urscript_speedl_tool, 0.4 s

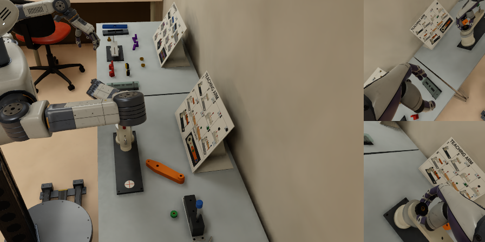R -209 970 1127, -1 100 1, 86 0 51, 28, tips 15 24 124, 23 68 125, 6 66 125, -10 42 56, -22 42 51. L -429 813 1489, 0 100 0, -99 0 15, 65, tips 15 -7 125, 24 -87 126, 7 -87 126, -10 -41 66, -22 -39 60. Base. Camera 1119, 4 65 76, 100 -6 0

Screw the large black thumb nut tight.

speedl(in_tool([-0.002, -0.002, 0.000, -0.01, -0.02, 0.71]), a=5) # right
rq_move(220) # right
set_thumb([0.000, 0.000, 0.000]) # right
set_index([0.000, 0.000, 0.000]) # right
set_middle([0.000, 0.000, 0.000]) # right
set_ring([0.000, 0.000, 0.000]) # right
set_little([0.000, 0.000, 0.000]) # right
speedl(in_tool([0.000, 0.000, 0.000, 0.00, 0.00, 0.00]), a=5) # left
rq_move(84) # left
set_thumb([0.000, 0.000, 0.000]) # left
set_index([0.000, 0.000, 0.000]) # left
set_middle([0.000, 0.000, 0.000]) # left
set_ring([0.000, 0.000, 0.000]) # left
set_little([0.000, 0.000, 0.000]) # left
set_base([0.000, 0.000, 0.000])
